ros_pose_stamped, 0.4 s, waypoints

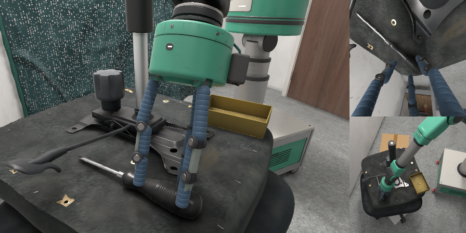R 758 600 623, 27 22 -94, -82 -45 -34, 64. Camera 859 807 829, -41 -81 -43, -90 44 3
pose: {position: {x: 0.7582, y: 0.6001, z: 0.6229}, orientation: {x: -0.851, y: 0.495, z: -0.060, w: 0.167}}
gripper: {position: 0.0642}

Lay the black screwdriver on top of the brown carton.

pose: {position: {x: 0.7635, y: 0.6041, z: 0.6052}, orientation: {x: -0.850, y: 0.494, z: -0.063, w: 0.173}}
gripper: {position: 0.0243}
